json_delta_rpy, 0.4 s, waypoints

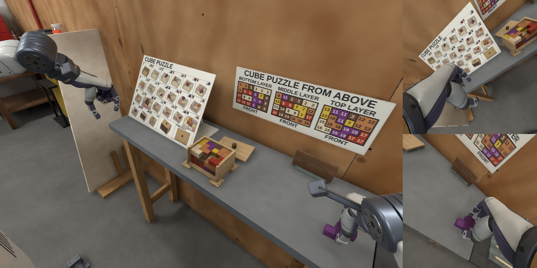R 587 -309 73, 0 0 -100, 100 8 0, 22, tips 15 21 124, 15 71 125, 7 44 68, -9 40 61, -21 39 55. L 430 369 202, 0 0 -100, -100 0 0, 29, tips 15 -16 125, 15 -77 126, 7 -43 74, -9 -40 66, -22 -39 60. Camera 198 -224 516, 62 53 -59, 65 -76 0

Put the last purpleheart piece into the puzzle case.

{"right": {"position": {"x": 3.5, "y": 111.9, "z": 16.0}, "rotation": {"roll": 0.5, "pitch": 0.2, "yaw": 0.6}, "grip": 0.08, "thumb": {"thumb_x": 0.2, "thumb_y": 5.5, "thumb_z": -0.6}, "index": {"index_x": 1.2, "index_y": -5.8, "index_z": -0.8}, "middle": {"middle_x": 0.0, "middle_y": 0.0, "middle_z": -2.2}, "ring": {"ring_x": -0.5, "ring_y": 0.5, "ring_z": -2.2}, "little": {"little_x": -0.1, "little_y": 0.9, "little_z": -1.9}}, "left": {"position": {"x": 0.4, "y": 0.5, "z": 0.0}, "rotation": {"roll": -0.2, "pitch": 0.1, "yaw": 0.1}, "grip": 0.31, "thumb": {"thumb_x": 0.1, "thumb_y": 0.7, "thumb_z": 0.0}, "index": {"index_x": 0.0, "index_y": -0.1, "index_z": 0.0}, "middle": {"middle_x": 0.0, "middle_y": 0.0, "middle_z": -0.3}, "ring": {"ring_x": 0.0, "ring_y": 0.0, "ring_z": 0.1}, "little": {"little_x": 0.1, "little_y": 0.0, "little_z": 0.0}}}
